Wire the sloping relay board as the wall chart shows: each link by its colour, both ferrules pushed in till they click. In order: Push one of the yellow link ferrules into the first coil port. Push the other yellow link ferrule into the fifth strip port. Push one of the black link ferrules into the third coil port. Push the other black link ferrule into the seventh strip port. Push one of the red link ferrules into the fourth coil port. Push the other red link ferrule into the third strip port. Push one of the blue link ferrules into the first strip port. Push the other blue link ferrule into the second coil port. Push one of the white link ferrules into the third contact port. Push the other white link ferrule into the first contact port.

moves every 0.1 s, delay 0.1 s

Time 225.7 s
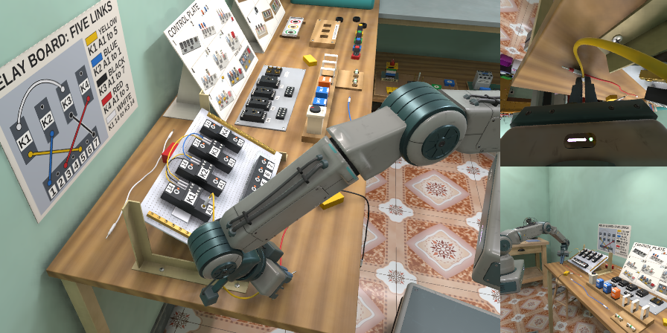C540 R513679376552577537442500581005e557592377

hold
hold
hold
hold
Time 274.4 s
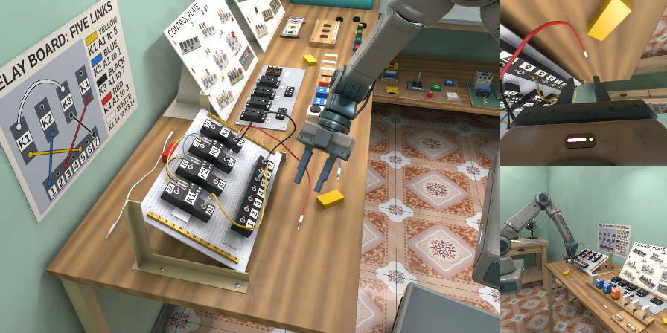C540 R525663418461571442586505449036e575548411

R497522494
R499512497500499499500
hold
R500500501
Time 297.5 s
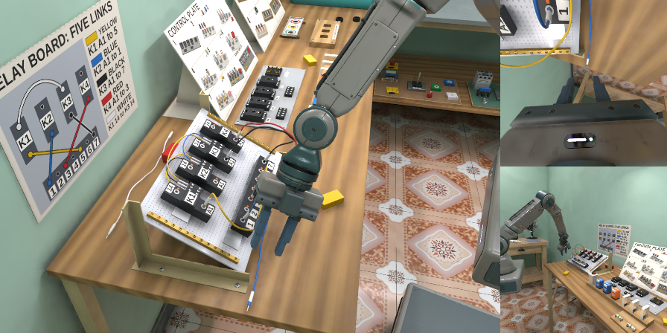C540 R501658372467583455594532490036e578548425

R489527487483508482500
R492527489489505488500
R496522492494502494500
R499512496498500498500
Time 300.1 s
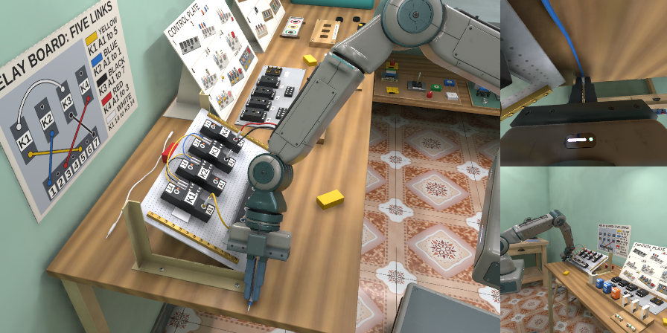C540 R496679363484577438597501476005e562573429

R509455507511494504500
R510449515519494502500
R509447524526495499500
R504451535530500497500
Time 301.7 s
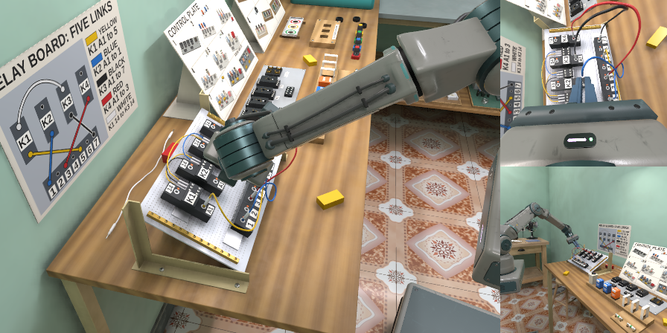C540 R487639411490567573587542473005e572562370

R487520507507499501500
R493513503
R497506502
R499502501
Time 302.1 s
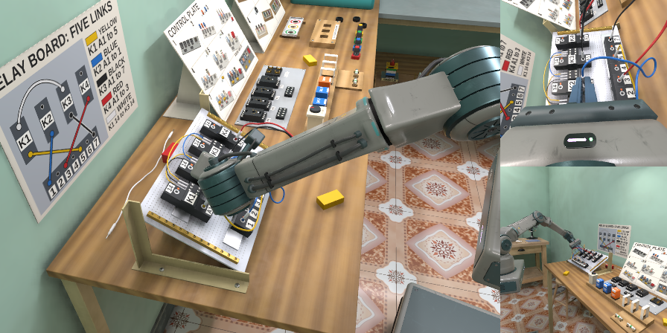C540 R481647415489557582586547479005e566575367

hold
R500501500
hold
hold
hold
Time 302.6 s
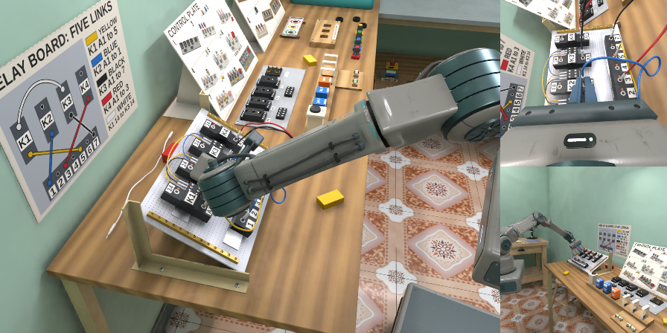C540 R480648415489557582586547479005e566576367

R499501501
R499503501
R498505501
R498505501
R498505501
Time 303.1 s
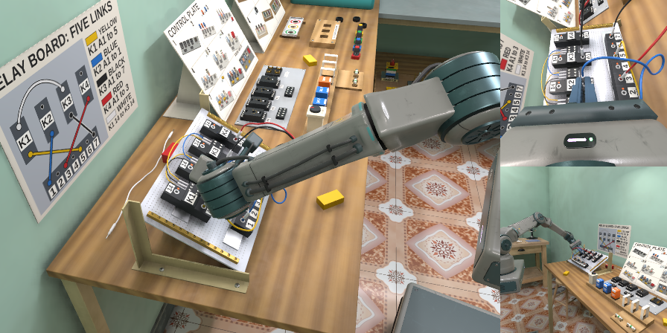C540 R480649416489557582586547479005e565577367

R498505501
R498505501
R497505501
R498505501
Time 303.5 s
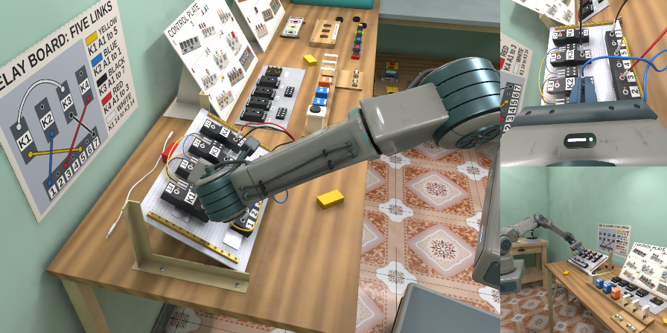C540 R479651416489557582586547479005e564579368

R498504501
R498505501
R497506501
R500500500
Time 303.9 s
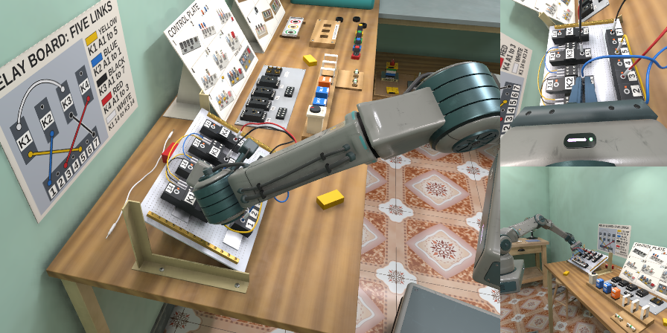C540 R478652416489556582586547479005e564580368

hold
hold
hold
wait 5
R500501501500500500514
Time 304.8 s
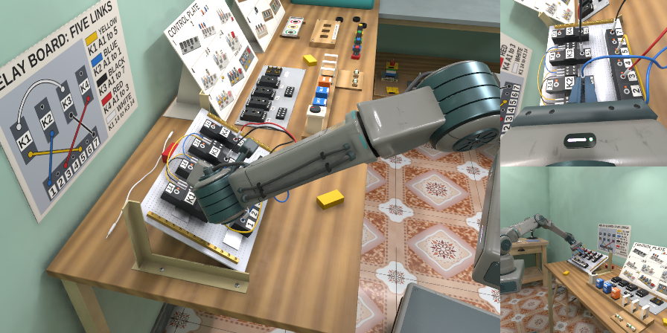C540 R478652416489557582586547479005e564580368

R500501501500500500512
hold
R500500500
R501496495
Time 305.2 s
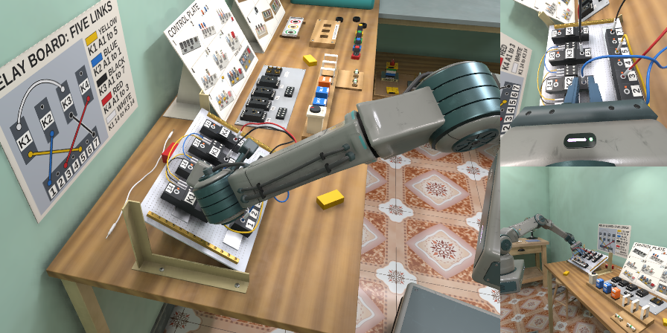C540 R478653416489557582586547479017e564580368

R502489485
R505480474499498501500
R506473465496496502500
R511465463492493500500
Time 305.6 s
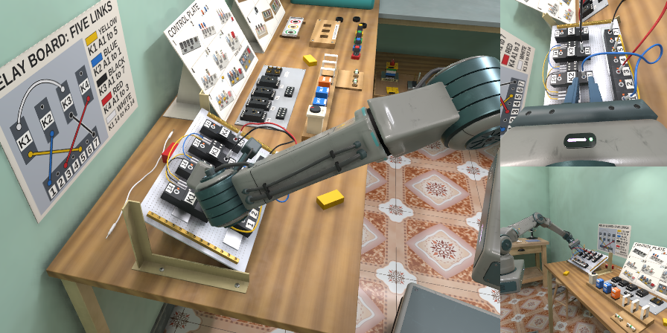C540 R480647409487557581586548480017e566577366

R516458469487490496500
R522456482483486491500
R525461499480483486500
R525468510480480484535
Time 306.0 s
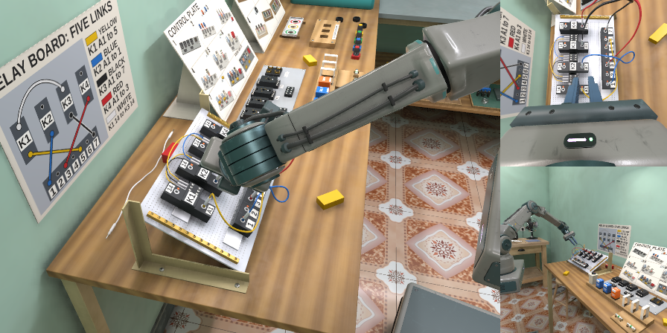C540 R487630398480573565592537486017e578557367

R524474515481476484500
R525479515484473485500
R527483516487470487500
R530489517490469489500
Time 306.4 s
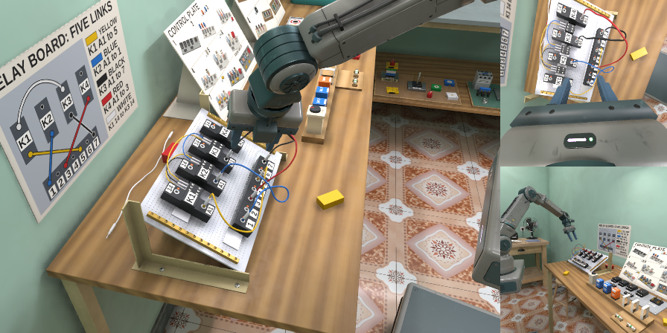C540 R496621403480589541598517510052e589537387

R533495519493468490500
R533503519496467491500
R532511518498467491500
R531517517500467492500
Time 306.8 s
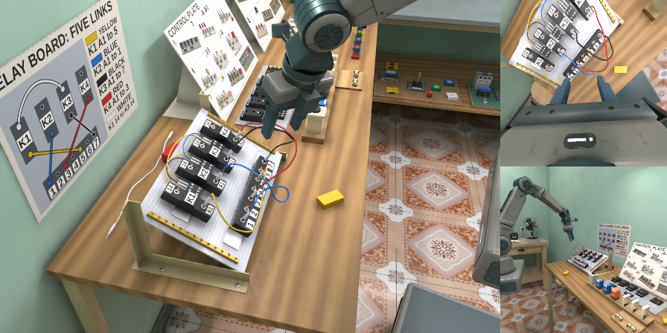C540 R509619410479596521585507552052e602527400

R530522517501466492500
R528526516502466492500
R525530515503466493500
R522532513503466493500
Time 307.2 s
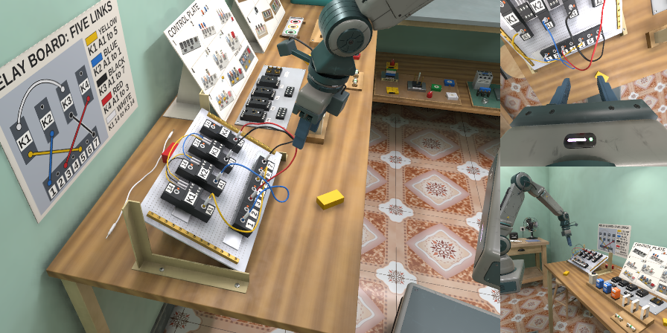C540 R523629418483598512546497589052e607524407

R521533512503466493500
R519535512503466493500
R518537511502466494500
R518539511501468494500
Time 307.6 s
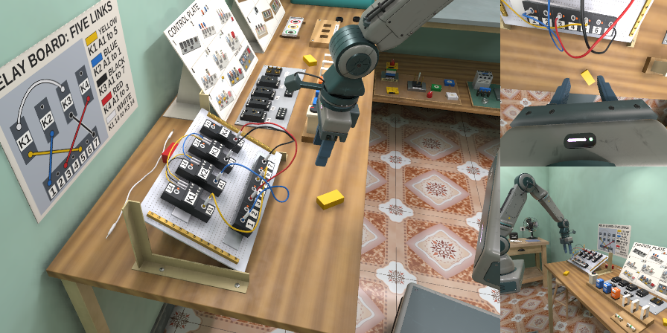C540 R531643423487599509497491600052e605526413

R520543511500470494500
R519545510499475493500
R516543509497484493500
R511537506497492494500
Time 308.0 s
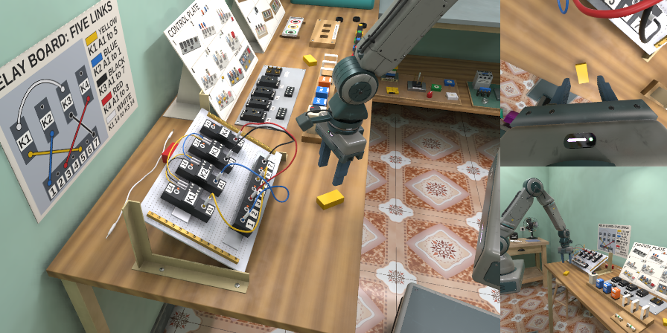C540 R539661427494600504458494591052e598531422

R506530504497498495500
R503520502498500496500
R501510501
hold
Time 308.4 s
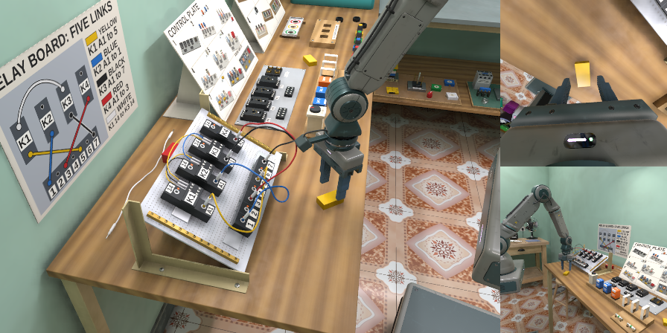C540 R541672429500600500455500589052e589539428

hold
hold
hold
R500507500
R499515499500501500500
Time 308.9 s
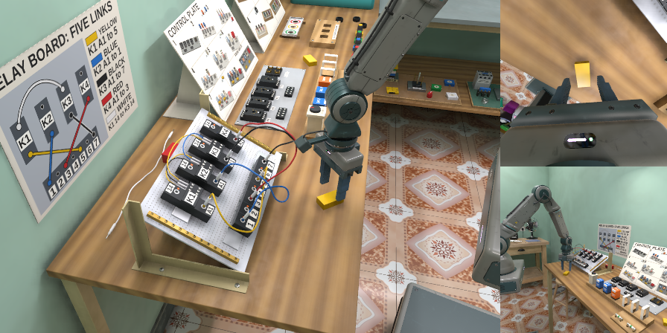C540 R541673429500600500455500589052e589539428

R498517499
R498513498
R500510499
R500507500500500500474
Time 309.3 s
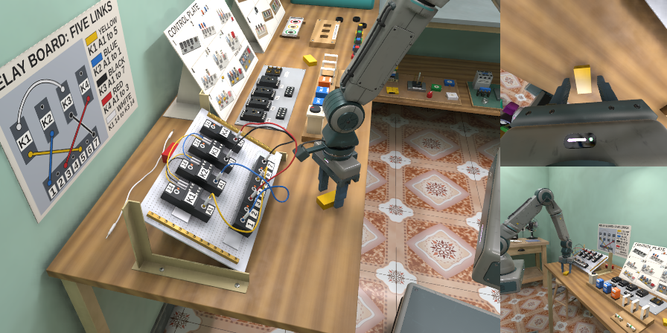C540 R541678428500600500455500589052e584543429

R500504501
R500501500
hold
hold
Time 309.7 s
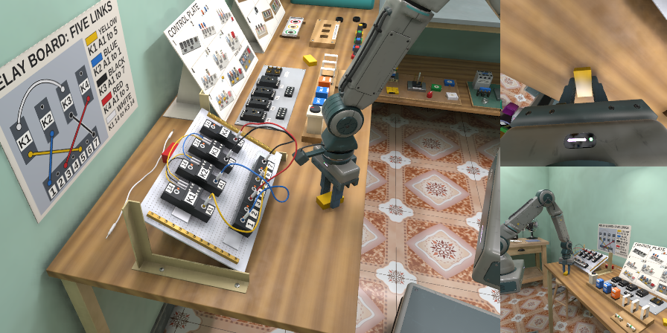C540 R541681428500600500455500590029e583544429

R500500500500500500495
hold
R500497500
R499495500500498500500
R496495502500487500500
R493498503500475500500
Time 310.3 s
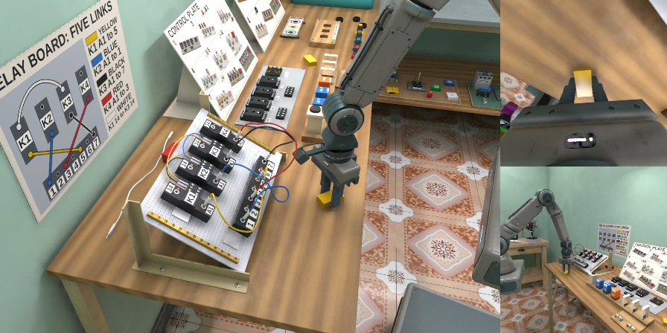C540 R541679428500600500454500589029e584544429

R491500504500469500500
R491500504500469500500
R490500504500469500500
R490501504500469500500
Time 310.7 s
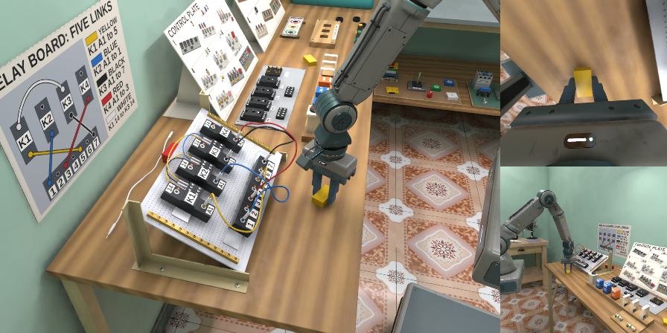C540 R537679430501600500420500560029e584546434

R490500504500468500500
R491500503500470500500
R494502502500481501500
R498505500
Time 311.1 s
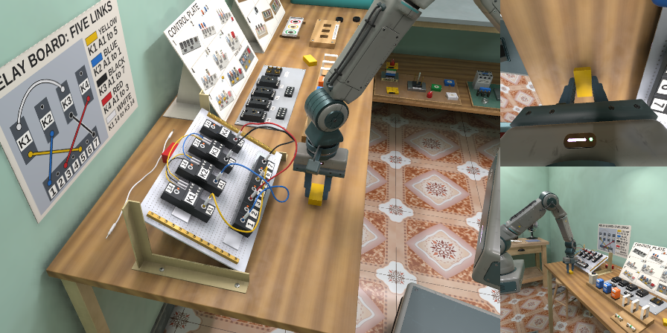C540 R533679431500600501402500520029e584549440

R500504499
R500502500500500499517
hold
hold
